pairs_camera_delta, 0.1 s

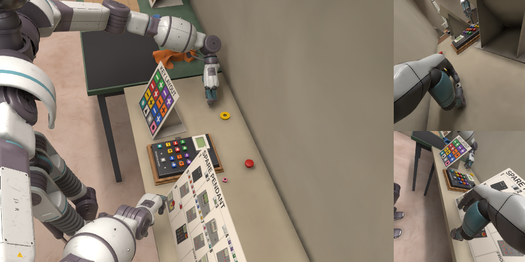R -154 298 1370, 1 63 78, 37 -73 58, 70, tips 21 13 153, 30 103 155, 6 104 155. L 57 -138 1895, 1 80 60, -15 -59 79, 9, tips 24 -37 133, 26 -78 136, 9 -54 93. Base. Camera 2094, 1 -67 -74

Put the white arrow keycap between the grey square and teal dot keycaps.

R: position x=+0 y=+0 z=+0 thumb thumb_x=+0 thumb_y=+0 thumb_z=+0 index index_x=+0 index_y=+0 index_z=+0 middle middle_x=+0 middle_y=+0 middle_z=+0 | L: position x=+0 y=+0 z=-1 rotation rx=-0.2 ry=+0.1 rz=+0.0 grip=-5 thumb thumb_x=+0 thumb_y=-2 thumb_z=+0 index index_x=+1 index_y=+6 index_z=+0 middle middle_x=+0 middle_y=+0 middle_z=+0
